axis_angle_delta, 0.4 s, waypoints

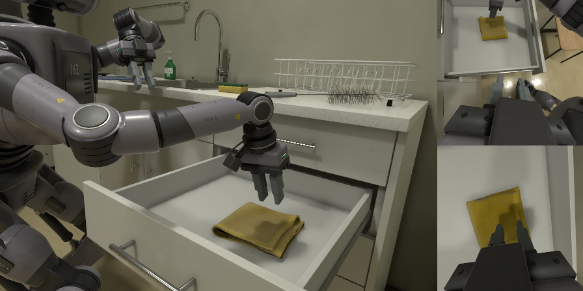R 631 -298 726, 29 12 -95, 71 -69 13, 28. L 328 -47 943, 29 -50 -82, -86 -50 0, 28. Camera 432 -877 998, 13 96 -26, 99 -12 5

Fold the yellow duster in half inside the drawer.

right position: 1.5 -1.3 -7.2; rotation: 0.77 0.53 0.34 8.1
